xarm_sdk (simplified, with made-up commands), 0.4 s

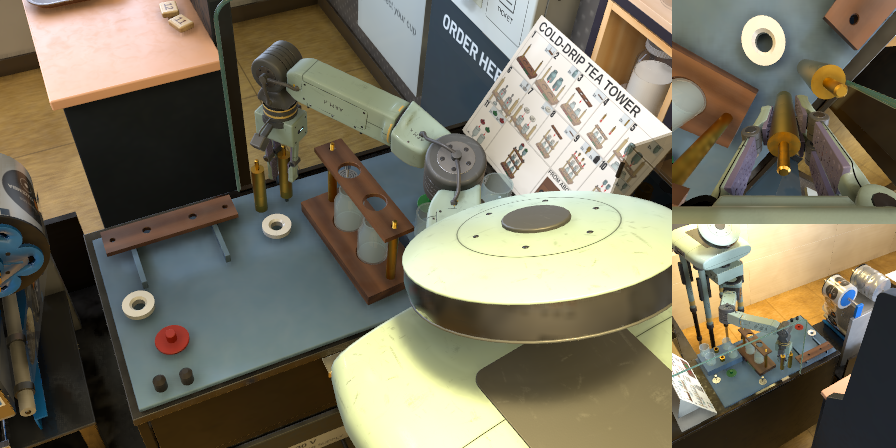R 828 -92 99, 0 0 -100, 89 46 0, 25. Base. Camera -127 382 1111, 57 -35 -74, -53 -85 0
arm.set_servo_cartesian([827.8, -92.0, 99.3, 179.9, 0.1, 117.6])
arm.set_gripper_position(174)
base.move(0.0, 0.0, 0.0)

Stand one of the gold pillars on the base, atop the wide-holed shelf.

arm.set_servo_cartesian([824.1, -108.8, 188.6, 179.6, 0.5, 132.6])
arm.set_gripper_position(106)
base.move(-0.2, 0.1, 0.0)
